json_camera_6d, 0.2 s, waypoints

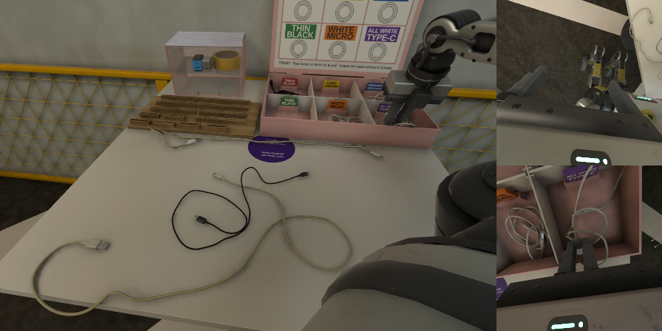R 355 -110 580, 3 57 82, 99 9 -10, 13. L -377 62 -141, 0 74 67, 77 -43 48, 110. Base. Head -40 42. Camera 363, 0 -74 -67
{"right": {"position": [0.355, -0.110, 0.580], "rotation": [0.126, -0.818, 0.562, 0.992, 0.086, -0.096], "gripper": 0.013}, "left": {"position": [-0.377, 0.062, -0.141], "rotation": [-0.642, -0.515, 0.568, 0.767, -0.431, 0.476], "gripper": 0.110}, "base": [0.000, 0.000, 0.000], "head": [-0.696, 0.733]}

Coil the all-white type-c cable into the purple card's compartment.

{"right": {"position": [0.354, -0.098, 0.596], "rotation": [0.126, -0.793, 0.597, 0.992, 0.082, -0.100], "gripper": 0.007}, "left": {"position": [-0.377, 0.062, -0.142], "rotation": [-0.641, -0.515, 0.569, 0.767, -0.431, 0.475], "gripper": 0.110}, "base": [0.000, 0.000, -0.001], "head": [-0.679, 0.724]}
